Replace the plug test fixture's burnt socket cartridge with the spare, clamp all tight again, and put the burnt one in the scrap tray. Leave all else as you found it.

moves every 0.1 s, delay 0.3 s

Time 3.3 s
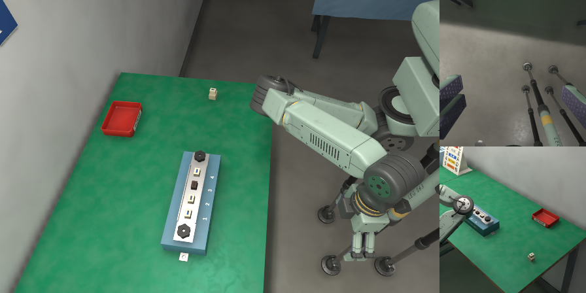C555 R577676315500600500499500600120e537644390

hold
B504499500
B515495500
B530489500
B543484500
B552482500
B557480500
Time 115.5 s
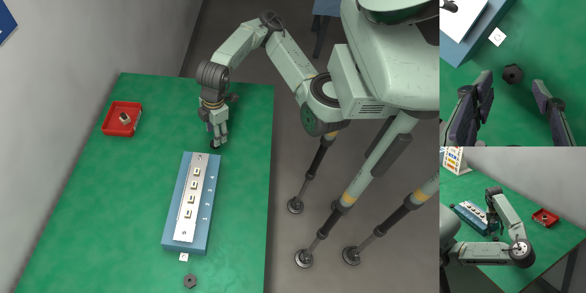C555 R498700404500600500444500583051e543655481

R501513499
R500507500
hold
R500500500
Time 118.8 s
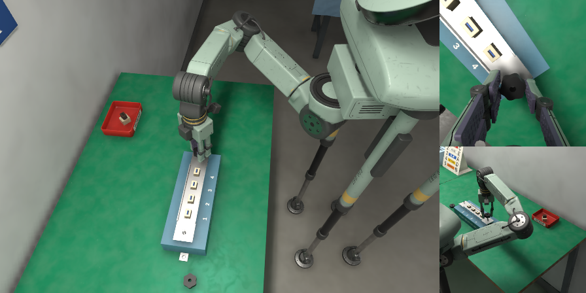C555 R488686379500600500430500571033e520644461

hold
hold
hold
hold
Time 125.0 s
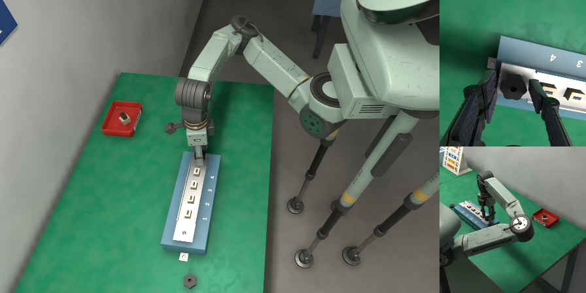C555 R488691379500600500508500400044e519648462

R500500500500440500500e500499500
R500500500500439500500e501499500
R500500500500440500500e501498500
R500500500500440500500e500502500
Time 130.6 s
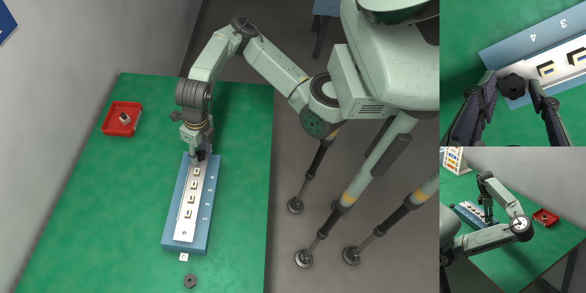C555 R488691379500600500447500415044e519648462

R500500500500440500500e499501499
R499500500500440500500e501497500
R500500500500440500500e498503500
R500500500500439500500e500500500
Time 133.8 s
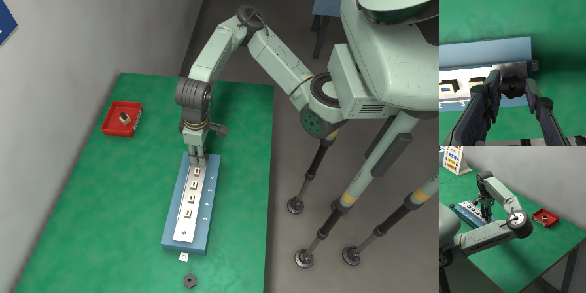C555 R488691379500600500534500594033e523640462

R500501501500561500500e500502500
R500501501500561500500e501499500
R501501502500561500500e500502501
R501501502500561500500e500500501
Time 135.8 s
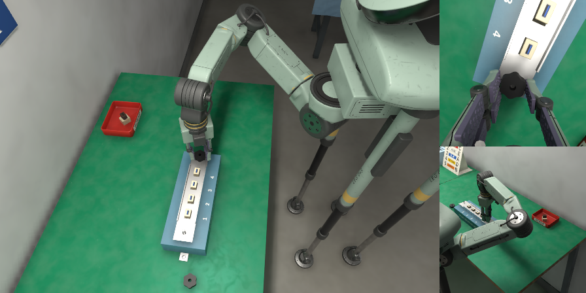C555 R488691379500600500403500476033e523639462

hold
R500500500500500500500
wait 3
R500500500500498500515
R501500500500492500511
R501500500500473500500
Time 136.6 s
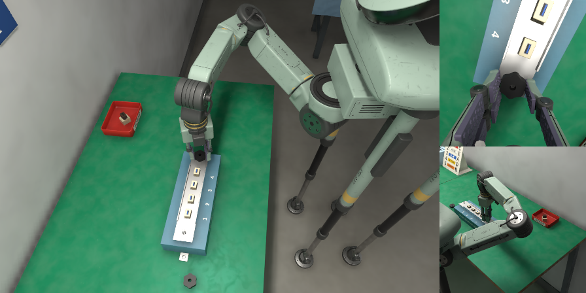C555 R488691379500600500402500479033e523639462

R500499500500453500500
R499500500500442500500
R499500499500441500500e492517500
R500500499500440500500e495510499
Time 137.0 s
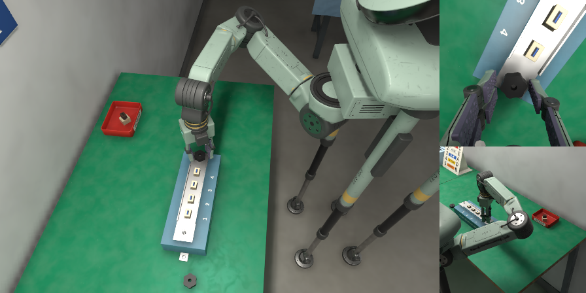C555 R488691379500600500411500454044e523641462

R501500500500441500500e500499500
R501500500500440500500e499502500
R500500500500440500500e500499500
R500501500500441500500e499502499
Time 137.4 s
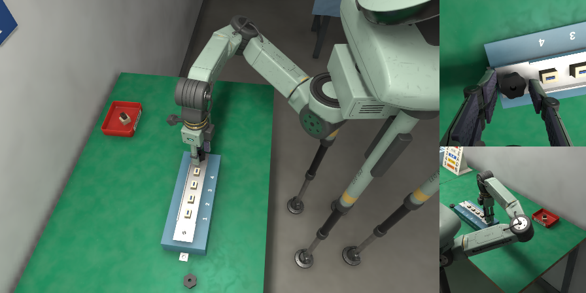C555 R488691379500600500477500403044e519648462

R500500500500440500500e501497500
R500500500500439500500e499503500
R500499500500440500500e501499500
R500500500500440500500e501498500
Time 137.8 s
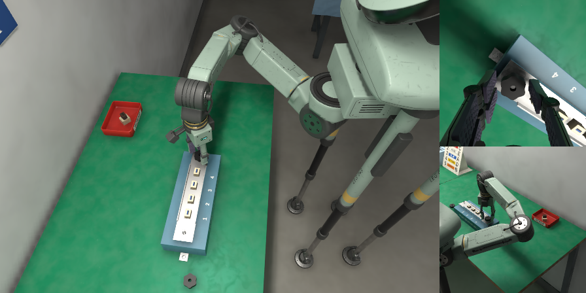C555 R488691379500600500559500419044e519648462

R500500500500440500500e501498500
R500500500500441500500e499501500
R500501500500440500500e499502500
R500500500500440500500e501497500
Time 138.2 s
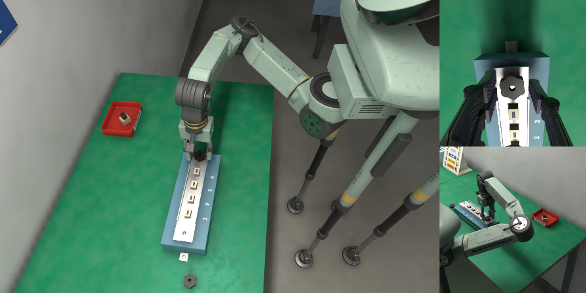C555 R488691379500600500600500492044e519648462

R500500501500440500500e500501500
R500499501500440500500e502497501
R500500500500440500500e499503500
R500500500500439500500e501499500
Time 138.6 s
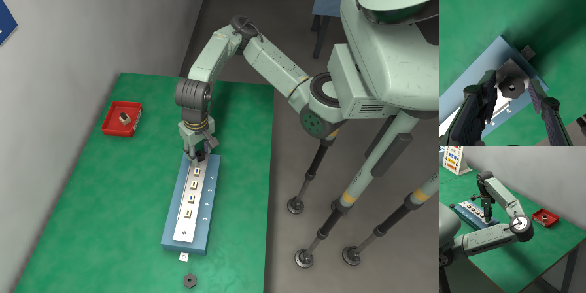C555 R488691379500600500571500570044e519648462

R500500500500439500500e500500500
R500500500500441500500e501497500
R500500499500444500460e497506500
R500500500500463500460
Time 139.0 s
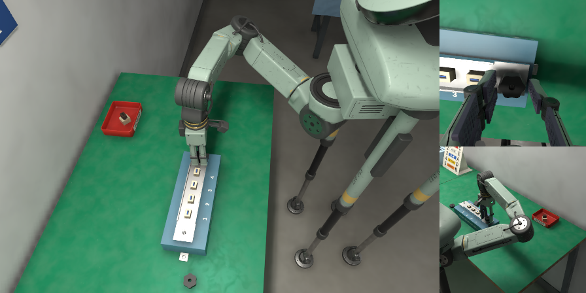C555 R488691379500600500502500600044e519648462

R499500500500483500460
R500500500500495500462
hold
hold
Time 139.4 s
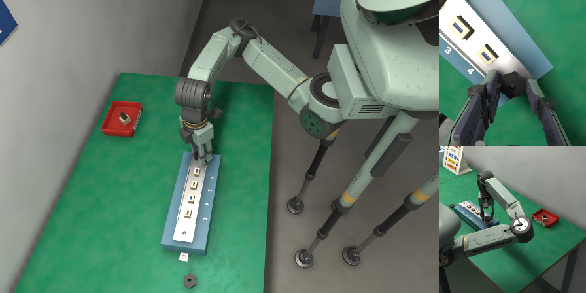C555 R488691379500600500433500574034e519650462

R500500500500525500500
R500500500500549500500
R499501500500560500500
R499501500500560500500e513471499
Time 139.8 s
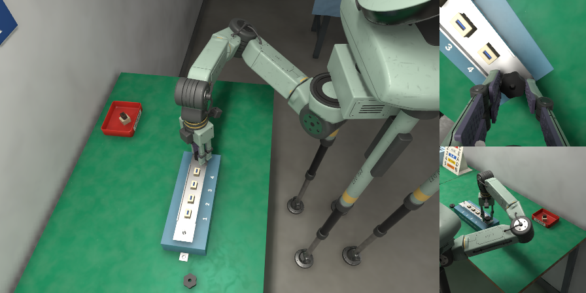C555 R488691379500600500433500575033e518650462

R499501501500561500500e508481499
R499501501500562500500e503493499
R499501501500562500500e500502500
R499501501500561500500e499503500
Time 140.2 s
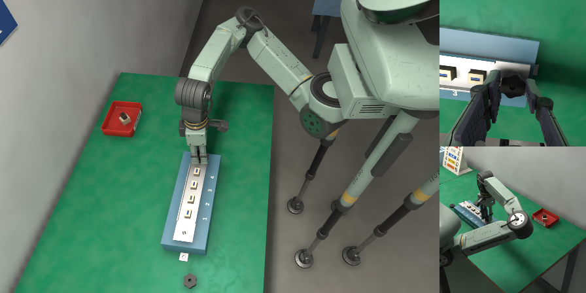C555 R488691379500600500512500599033e522641462

R499501501500561500500e501499500
R499501501500562500500e499501500
R500501502500562500500e501499500
R500501502500561500500e500501500
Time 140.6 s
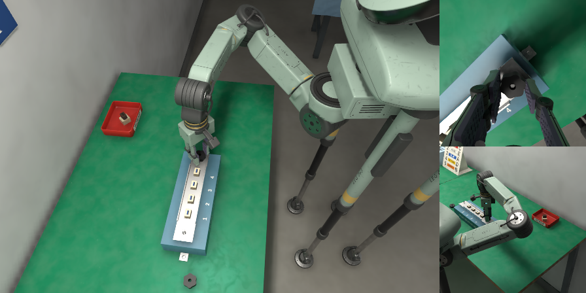C555 R488691379500600500583500555033e523639462

R500501502500561500500e500501500
R500501501500560499500e501499499
R501501501500562499500e500501500
R501501501500561499500e499502500
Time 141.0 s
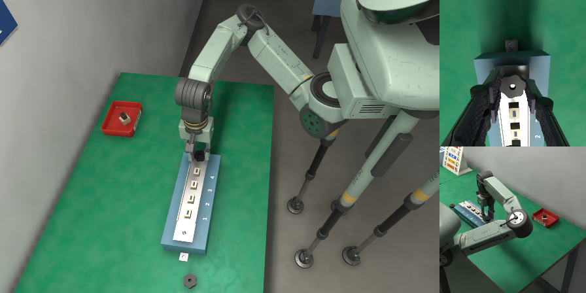C555 R488691379499600500596500471033e523639462

R501501501500562499500e498503501
R501501501500560499500e499504501
R502501501500560499500e501500501
R502501501499561500500e500503501
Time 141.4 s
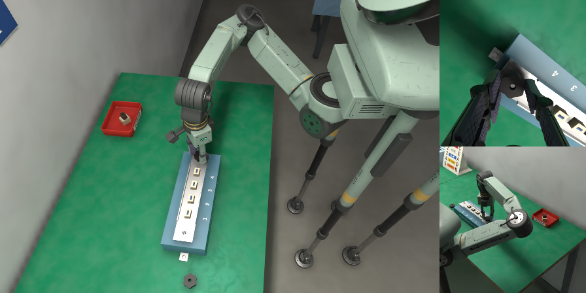C555 R488691379499600500538500407033e523639462

R502501500499562500500e501499501
R501501500499560500500e500502501
R501501500499562500500e500502501
R501501500499557500500e500503501
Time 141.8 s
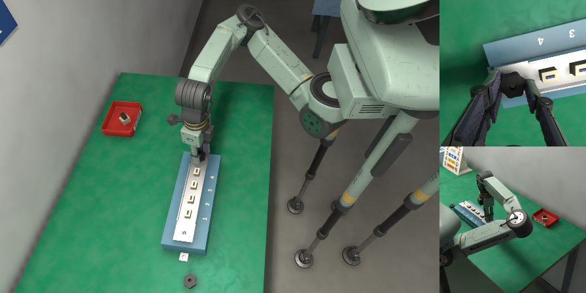C555 R488691379499600500464500407033e523639462

R501501500499536500500e501501501
R501501500499514500500
hold
hold
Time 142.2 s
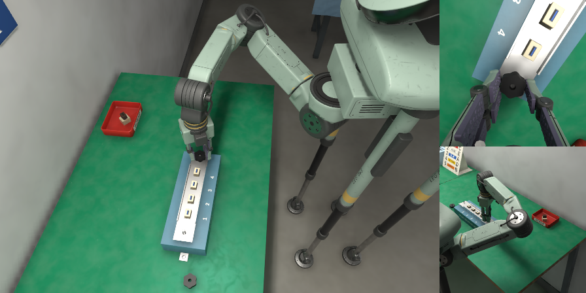C555 R488691379500600500404500473033e523639462

R501501500500498500515
R501501500500493500511
R500501500500473500500
R500500500500453500500
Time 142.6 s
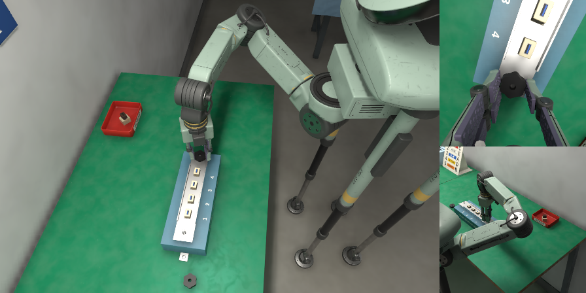C555 R488691379500600500402500479033e523639462

R500500500500441500500e487527500
R500500499500440500500e492517500
R500500499500441500500e496508499
R500499500500441500500e501497500
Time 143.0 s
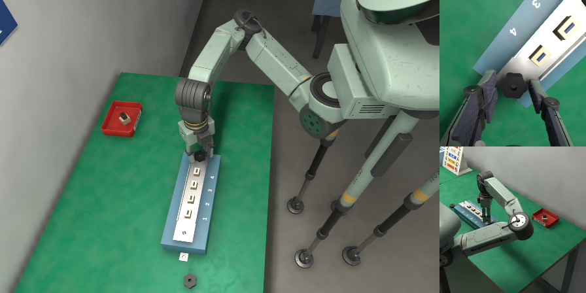C555 R488691379500600500423500437044e522643462

R500500500500441500500e499502500
R500500500500440500500e500498500
R500501500500440500500e499502500
R500499500500439500500e502496500
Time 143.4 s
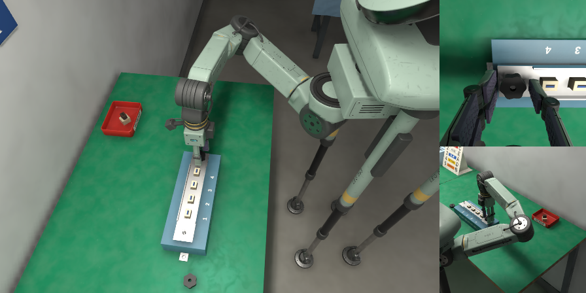C555 R488691379500600500487500401044e519648462

R500500500500439500500e499503499
R500500500500440500500e500499500
R500501500500439500500e501499500
R500500500500439501500e501498500
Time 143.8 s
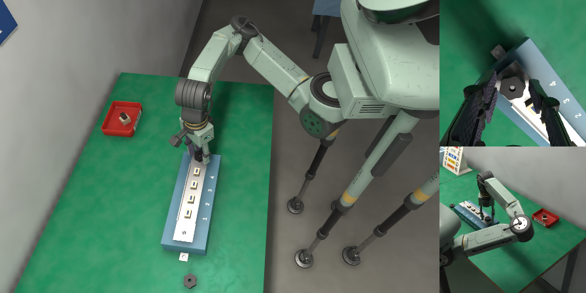C555 R488691379500600500574500433044e519648462

R500500501500440500500e500502500
R500500501500441500500e499501500
R500501500500440500500e501498500
R500500500500440500500e499501500
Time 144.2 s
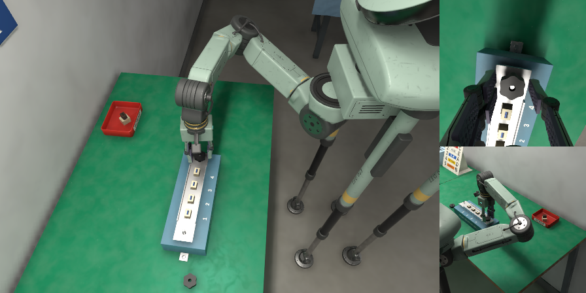C555 R488691379500600500599500514044e519648462

R500500500500440500500e500500500
R500500500500440500500e499502499
R500500500500439500500e501496499
R500500500500439500500e498502499
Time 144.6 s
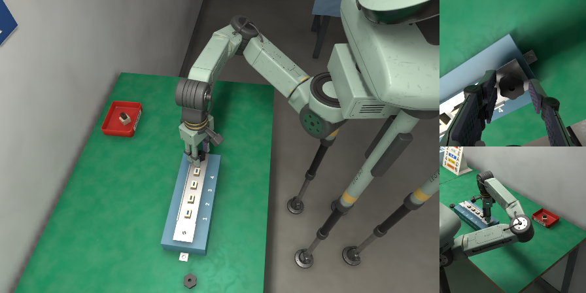C555 R488692379500600500563500578044e519648462

R499499500500440501500e500498500
R500500500500444500460e498504499
R500500500500464500460e498505499
R500500499500483500460
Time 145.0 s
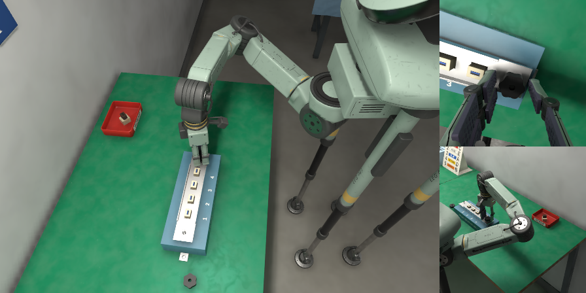C555 R488691379500600500470500595044e519648462

R500500500500496500460
hold
R500500500
hold
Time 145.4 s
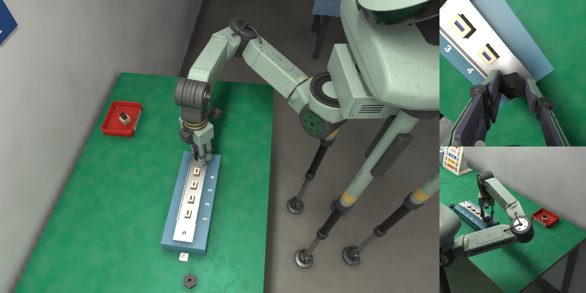C555 R488691379500600500431500573033e519650462

hold
hold
R500500500500524500500
R500500500500548500500
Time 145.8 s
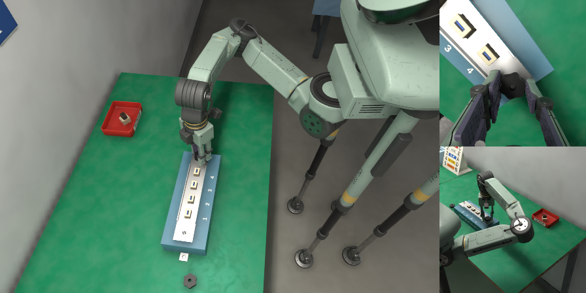C555 R488691379500600500432500573033e518650462

R500500500500559500500
R500500500500561500500
R500500500500561500500e507485499
R500500501500560500500e503493499
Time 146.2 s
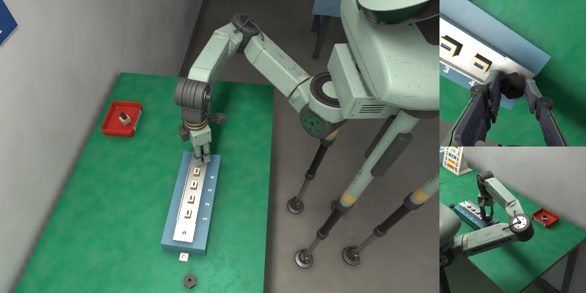C555 R488691379500600500459500591033e520646462

R500500501500561500500e501498500
R500500501500562500500e500501500
R500500501500561500500e501499500
R500500501500561500500e500501500
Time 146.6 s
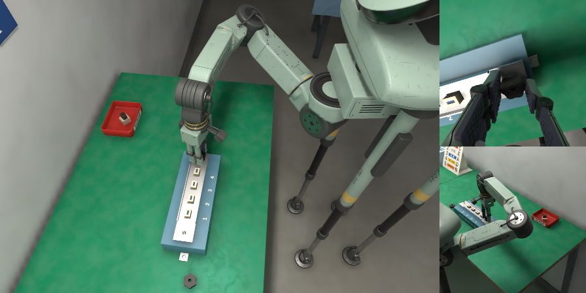C555 R488692379500600500553500585033e523639462

R500500501500560500500e501498500
R500500501500560500500e500501501
R500500501500560500500e500501501
R500500501500560500500e501501501
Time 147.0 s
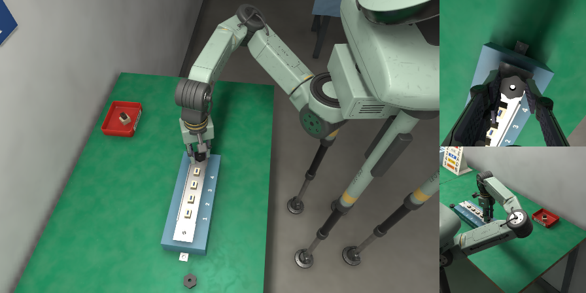C555 R488692379500600500599500513033e523639462

R501500501500562500500e499504501
R501500501500561500500e500502501
R501500501500561500500e500501501
R500500501500561500500e500501501
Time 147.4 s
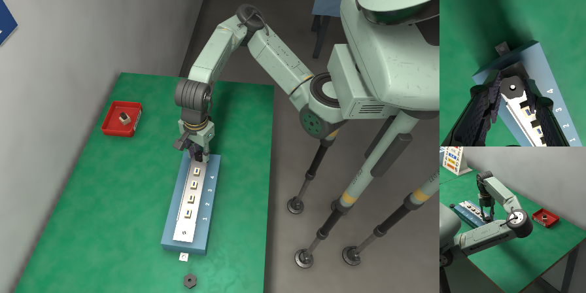C555 R488692379500600500575500434033e523639462

R500500501499562500500e502499501
R500500501499561500500e500502502
R501500501500558500500e502498501
R501500501500555500500e500503501
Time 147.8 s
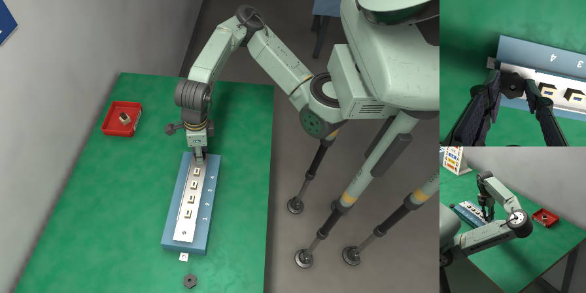C555 R488692379500600500508500400033e523640462

R501500501500550500500e502500501
R501500501500543500500e504494501
R501500501500535500500e501499501
R501500500500528500500e498504501
